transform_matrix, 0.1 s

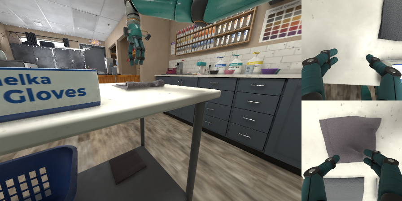R 623 -276 966, -1 0 -100, -100 1 1, 59, tips 0 -39 145, 12 37 147, -12 37 147. L 499 290 973, 30 0 -95, 1 -100 0, 70, tips 0 44 146, 12 -42 147, -12 -43 147. Head -34 14. Camera 166 -53 907, 80 -55 -25, -56 -83 0
right matrix: -0.013 -1.000 -0.006 0.623 -1.000 0.013 0.001 -0.276 -0.001 0.006 -1.000 0.966; gripper: 0.059; thumb: 0.000 -0.039 0.145; index: 0.012 0.037 0.147; middle: -0.012 0.037 0.147
left matrix: 0.954 0.009 0.299 0.499 0.009 -1.000 0.003 0.290 0.299 -0.001 -0.954 0.973; gripper: 0.070; thumb: 0.000 0.044 0.146; index: 0.012 -0.042 0.147; middle: -0.012 -0.043 0.147
head: -0.600 0.249

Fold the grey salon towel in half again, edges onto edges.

right matrix: -0.004 -1.000 0.006 0.650 -1.000 0.004 0.004 -0.279 -0.004 -0.006 -1.000 0.930; gripper: 0.058; thumb: 0.000 -0.038 0.145
left matrix: 0.955 0.009 0.298 0.498 0.009 -1.000 0.003 0.291 0.298 -0.001 -0.955 0.972; index: 0.012 -0.043 0.147
